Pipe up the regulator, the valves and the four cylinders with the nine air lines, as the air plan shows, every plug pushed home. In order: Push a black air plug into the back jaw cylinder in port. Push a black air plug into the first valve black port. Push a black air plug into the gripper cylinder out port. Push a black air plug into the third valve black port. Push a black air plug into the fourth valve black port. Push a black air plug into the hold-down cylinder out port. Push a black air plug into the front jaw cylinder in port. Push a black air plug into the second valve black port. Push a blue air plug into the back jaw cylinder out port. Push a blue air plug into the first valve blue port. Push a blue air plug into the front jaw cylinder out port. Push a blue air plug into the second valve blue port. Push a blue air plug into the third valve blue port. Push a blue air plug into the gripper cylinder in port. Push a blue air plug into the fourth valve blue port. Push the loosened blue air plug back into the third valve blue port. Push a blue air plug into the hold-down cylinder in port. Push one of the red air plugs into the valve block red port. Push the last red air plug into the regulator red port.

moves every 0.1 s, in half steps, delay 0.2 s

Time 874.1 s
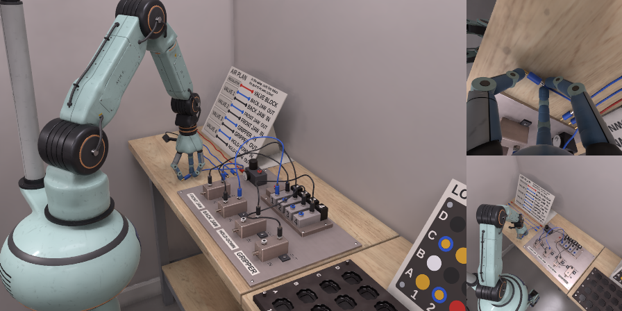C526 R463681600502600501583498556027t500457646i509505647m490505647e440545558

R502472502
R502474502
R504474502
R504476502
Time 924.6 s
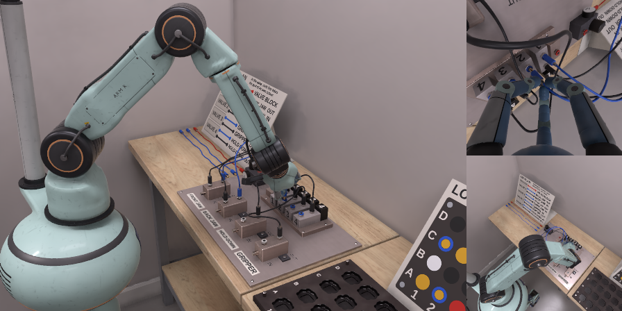C526 R534660536524570567533429563008t500484646i509505647m491505647e471543499

hold
hold
hold
hold
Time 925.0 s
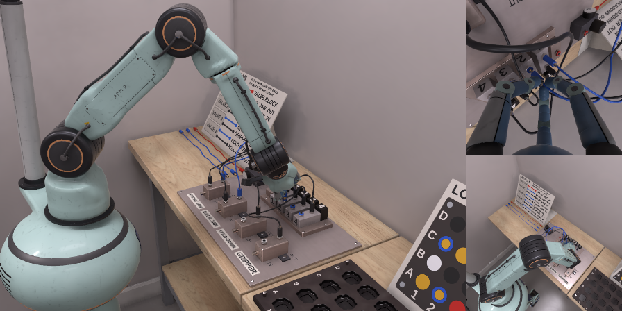C526 R534660536524570567533429563008t500484646i509505647m491505647e471543499

hold
R502502500
R502504500
R500506500
R500508500
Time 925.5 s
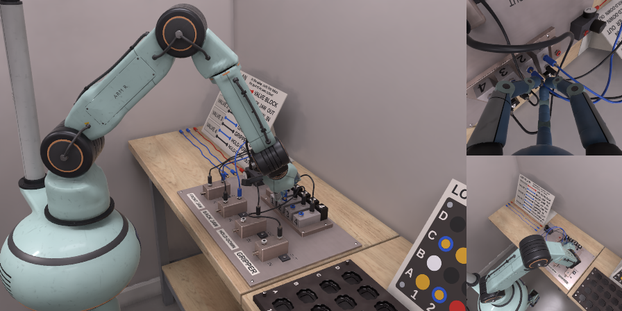C526 R534660536524570567533429563008t500484646i509505647m491505647e472543499

R500508500
R500508500
R500508500i498498499
R500506500
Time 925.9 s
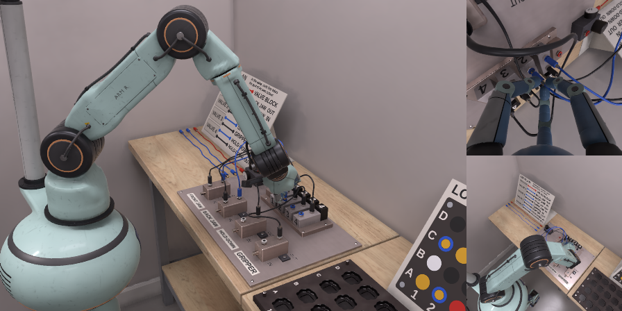C526 R534662536524570567533429563008t500484646i508506647m492506647e472544499

R500506500i497496498m502497499
Ri495494497m504495498
Ri494492496m505494497
Ri493491496m507493496
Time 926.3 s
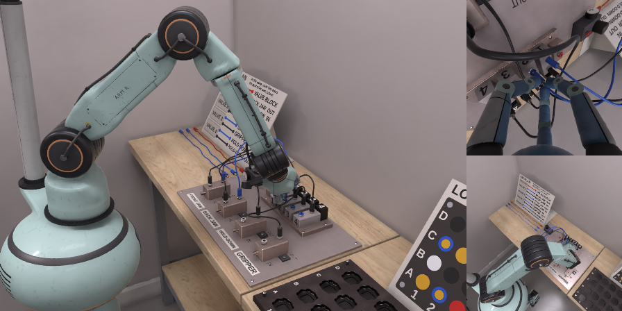C526 R534662536524570567532429563008t500484646i508506647m491505647e473544499

Ri492490496m508493496
Rt500501501i492491495m509493495
Rt500498500i504503499m496504499
Rt500495500i512510499m488509499
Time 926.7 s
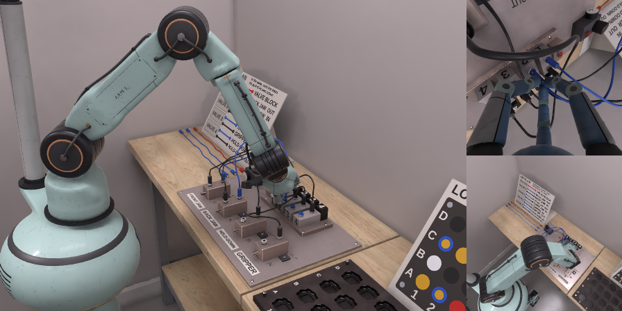C526 R534662536524570567532429563006t500484647i508503647m492503647e473544499

R500504500t500494500i514511499m486510499
Rt500496500i511508500m489507500
Rt500499500i503502500m497502501
Rt500501500i498498501m501499501
